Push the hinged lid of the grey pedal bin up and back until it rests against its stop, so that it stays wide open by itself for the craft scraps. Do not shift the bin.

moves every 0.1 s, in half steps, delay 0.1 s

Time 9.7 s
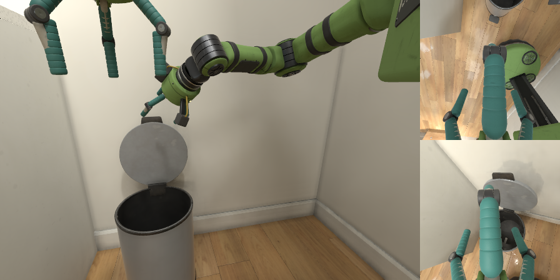C517 R461520387436556553559490580100e555485397 L468499312500600500555500584102e446472252

hold
hold
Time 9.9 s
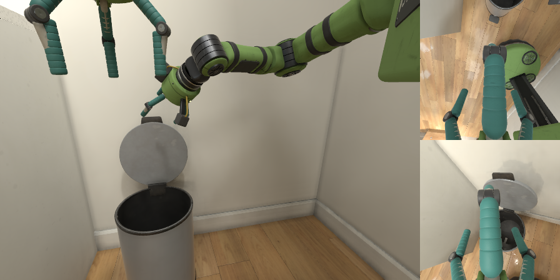C517 R461520387436556553559490580100e555485397 L468499312500600500555500584102e446472252

done
